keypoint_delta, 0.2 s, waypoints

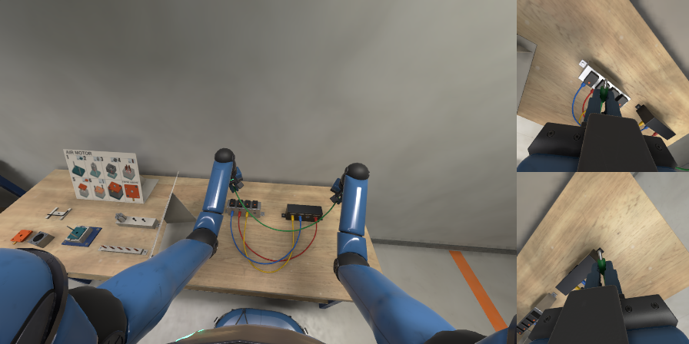R 368 682 467, 6 99 16, 78 5 -62, 13. L -118 682 532, 6 99 9, 90 -9 42, 13. Base. Camera 882, 0 73 69, 100 0 0

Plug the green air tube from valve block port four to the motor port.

R478521483504502490489500511 L520522478488502485509499501 B500500500
